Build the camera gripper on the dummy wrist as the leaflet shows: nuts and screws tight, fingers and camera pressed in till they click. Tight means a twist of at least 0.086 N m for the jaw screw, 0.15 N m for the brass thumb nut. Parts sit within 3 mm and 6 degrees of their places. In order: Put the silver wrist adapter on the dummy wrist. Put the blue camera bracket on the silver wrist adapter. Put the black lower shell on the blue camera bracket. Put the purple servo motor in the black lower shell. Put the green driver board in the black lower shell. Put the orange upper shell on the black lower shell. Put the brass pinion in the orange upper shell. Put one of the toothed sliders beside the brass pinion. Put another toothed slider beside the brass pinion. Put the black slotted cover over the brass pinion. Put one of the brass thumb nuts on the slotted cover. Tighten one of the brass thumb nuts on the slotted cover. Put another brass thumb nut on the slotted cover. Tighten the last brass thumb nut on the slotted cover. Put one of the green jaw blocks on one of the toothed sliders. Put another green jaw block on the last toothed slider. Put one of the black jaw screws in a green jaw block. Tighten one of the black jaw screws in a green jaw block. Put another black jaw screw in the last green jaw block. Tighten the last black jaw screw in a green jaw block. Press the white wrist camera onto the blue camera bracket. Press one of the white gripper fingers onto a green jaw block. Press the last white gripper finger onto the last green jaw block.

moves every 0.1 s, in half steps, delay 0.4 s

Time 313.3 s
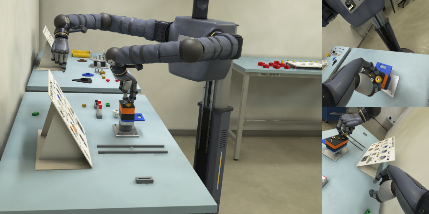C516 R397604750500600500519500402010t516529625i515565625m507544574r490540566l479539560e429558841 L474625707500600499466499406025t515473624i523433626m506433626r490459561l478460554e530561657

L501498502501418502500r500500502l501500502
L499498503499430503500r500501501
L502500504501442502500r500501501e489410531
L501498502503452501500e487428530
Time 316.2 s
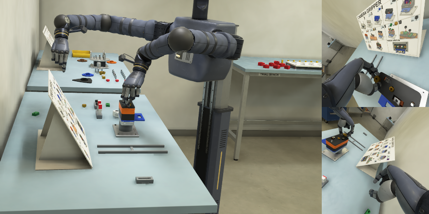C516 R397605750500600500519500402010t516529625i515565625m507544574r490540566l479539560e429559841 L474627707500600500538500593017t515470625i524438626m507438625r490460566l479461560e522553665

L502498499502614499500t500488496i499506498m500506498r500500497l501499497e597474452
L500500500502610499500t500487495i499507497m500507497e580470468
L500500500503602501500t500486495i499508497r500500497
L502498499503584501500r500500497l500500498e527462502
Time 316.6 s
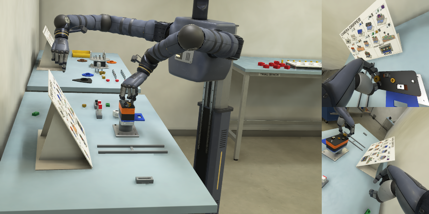C516 R397605750500600500519500402010t516529625i515565625m507544574r490540566l479539560e429559841 L475627707501600499580500560015t516468624i523438625m506438625r490460563l479461557e533549657

L500498500502568499500t500487496l500500498e502452514
L500498500500554500500e489456520
L499498498501544502500r500499498l500499498e496488506
L497498499501542502500t500490497i499506499m500505498e507534486
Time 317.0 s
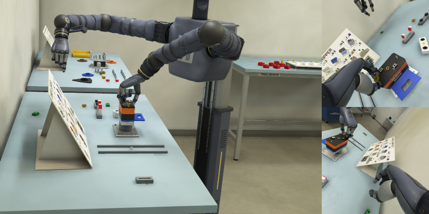C516 R397605750500600500519500402010t516529625i515565625m507544574r490540566l479539560e429559841 L475628707501600499599499484014t516467623i524438625m506439625r490460560l479460555e548542651

L498498501500548500500t499492498i499504499e517584469
L499498498500558500500t499490497i499505499r499499499l500499499
L499500498500572500500t500487496i499506498m500505498
L500500500499592498500t499489497i499506498m500505498r500498499
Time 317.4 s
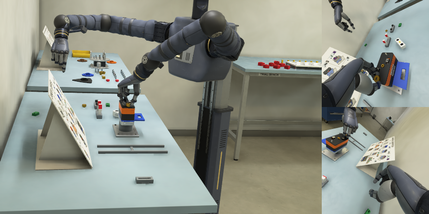C516 R396605750500600500519500402010t516529625i515565625m507544574r490540566l479539560e429559841 L475628707500600499583499445014t515468624i524438625m506439625r490460558l479460553e548535654

L500500500499606498500t499488497i499507498m500506498
L500500500500614500500t499487495i499508497m500507497
L498500501500616500500e412522544
L498500501499616498500
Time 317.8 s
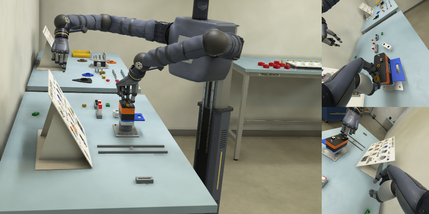C516 R397604750500600500519500402010t516529625i515565625m507544574r490540566l479539560e429559841 L475627707500600499553500415015t516468624i524438625m506439625r490459556l478458551e550553649

L498498501497612499500t501487496i498507498e414500559
L498498501497602499500e429488557
L500498500497588499500e440480552
L500498500497570499500
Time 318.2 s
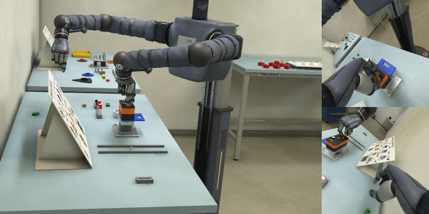C516 R397605750500600500519500402010t516529625i515565625m507544574r490540566l479539560e429559841 L474628707499600500476500403014t515468623i524439625m506439625r490457556l478458551e536563654

L500498500497550499500
L500498500498534501500
L500498500498520501500
hold
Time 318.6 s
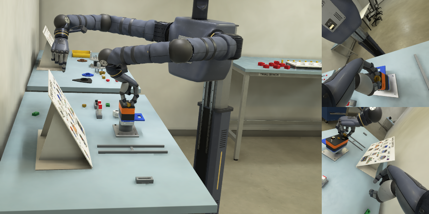C516 R396605750500600500519500402010t516529625i515565625m507544574r490540566l479539560e429559841 L474628707500600501416500445014t516468623i523438625m506439625r490457556l478458551e520562665

Lt499489497i499506498m500505498
Lt499492498i499505499m500504499
hold
Li499505498
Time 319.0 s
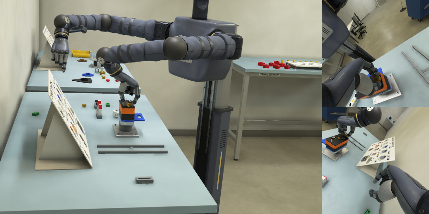C516 R397605750500600500519500402010t516529625i515565625m507544574r490540566l479539560e429559841 L474628707500600501405500470014t516468624i523438625m506439625r490457556l478458551e516562669

Lt499493498i499504498m500503498
Lt500497499i500502499m500501499
Lt500501500i500499500m500499500
Lt500502500i500498500m500498500
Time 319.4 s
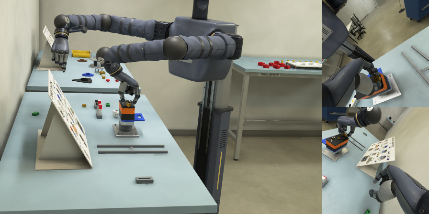C516 R397605750500600500519500402010t516529625i515565625m507544574r490540566l479539560e429559841 L474627707500600500404500471015t515468624i523438625m506438625r490457556l478458551e516562669

L500498500500498500500t500503500i500497500m500497500
L500498500500494500500
L500496500500488500500
Re499500498 L502494499500470500500i500499500m500498500r500502504l500502504e513494486
L502490499500448500500t500501500r500501504l500501503
L501490497501420502500r500502507l501502506
Re499500498 L503494497501400502500l500500503e565498444
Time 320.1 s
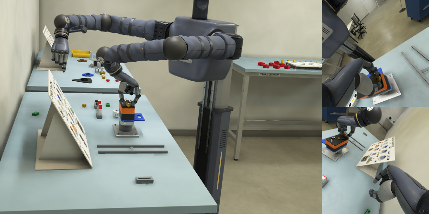C516 R397605750500600500519500402010t516529625i515565625m507544574r490540566l479539560e429559841 L474627707500600500405500469021t515471624i524435625m506435625r490457556l478458551e516562669

L503496497500388500500r499500504l500500503
L504496498500386500500r500500502l500500502e585486444
Re500498500 L503498501501386502500r500500502
L502498499501386502500
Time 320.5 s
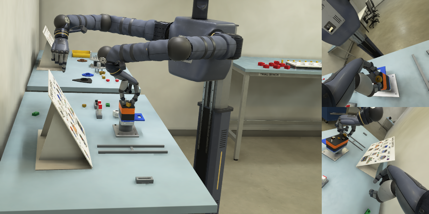C516 R397605750500600500519500402010t516529625i515565625m507544574r490540566l479539560e429559841 L474625707500600499423499436024t515472624i524434625m506433625r490459560l478460554e522561664

L502498499502392504500r500500502l500500501
L503502501502402504500
L501498502501414502500e532432499
L500500504501428502500l501501501e504402520
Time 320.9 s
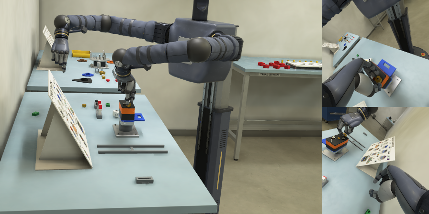C516 R397605750500600500519500402010t516529625i515565625m507544574r490540566l479539560e429559841 L474625706501600498495498400024t515472624i524434625m506433625r490459564l478460558e539558653

L500500504501442502500
L503498501502454499500
L504498500502458499500e496466515
L503502501500452500500e514532481
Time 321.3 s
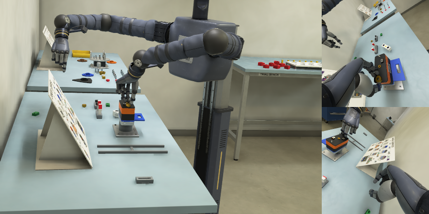C516 R397604750500600500519500402010t516529625i515565625m507544574r490540566l479539560e429559841 L475625706500600499563499422024t515472624i524434625m506433625r490459566l478460559e551548649

L500502500500444500500e518572466
L498500496500428500500
L497498499501414502500
L497498503499402503500e445534515
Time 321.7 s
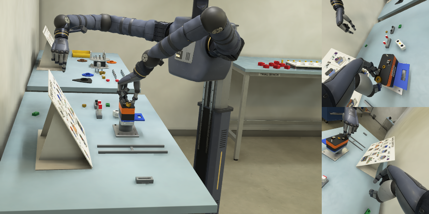C516 R396605750500600500519500402010t516529625i515565625m507544574r490540566l479539560e429559841 L475625707500600499587499450024t515472624i524434625m506433625r490459566l479461560e549532655

L497498503498392501500
L499500503498390501500e404516545
L498504501500398500500e406512555
L501506502499414498500e421504554
